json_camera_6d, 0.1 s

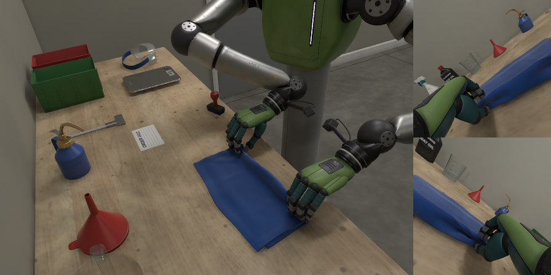R 96 33 888, -30 87 40, -85 -6 -52, 13, tips 15 32 124, 21 60 125, 4 60 125, -12 61 122, -28 62 109. L 201 154 702, -30 87 39, 85 6 52, 13, tips 15 -32 124, 21 -60 125, 4 -60 125, -12 -60 122, -28 -62 109. Camera 1476, -9 -81 -58
{"right": {"position": [0.096, 0.033, 0.888], "rotation": [0.428, 0.496, -0.756, -0.851, -0.060, -0.522], "gripper": 0.013, "thumb": [0.015, 0.032, 0.124], "index": [0.021, 0.060, 0.125], "middle": [0.004, 0.060, 0.125], "ring": [-0.012, 0.061, 0.122], "little": [-0.028, 0.062, 0.109]}, "left": {"position": [0.201, 0.154, 0.702], "rotation": [-0.426, -0.491, 0.759, 0.854, 0.059, 0.518], "gripper": 0.013, "thumb": [0.015, -0.032, 0.124], "index": [0.021, -0.060, 0.125], "middle": [0.004, -0.060, 0.125], "ring": [-0.012, -0.060, 0.122], "little": [-0.028, -0.062, 0.109]}}

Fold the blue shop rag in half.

{"right": {"position": [0.096, 0.032, 0.887], "rotation": [0.428, 0.493, -0.758, -0.852, -0.060, -0.520], "gripper": 0.016, "thumb": [0.014, 0.030, 0.125], "index": [0.021, 0.062, 0.125], "middle": [0.004, 0.062, 0.125], "ring": [-0.012, 0.062, 0.122], "little": [-0.028, 0.064, 0.109]}, "left": {"position": [0.201, 0.154, 0.702], "rotation": [-0.426, -0.492, 0.759, 0.854, 0.059, 0.518], "gripper": 0.014, "thumb": [0.015, -0.031, 0.124], "index": [0.021, -0.062, 0.125], "middle": [0.004, -0.062, 0.125], "ring": [-0.012, -0.063, 0.122], "little": [-0.027, -0.064, 0.109]}}
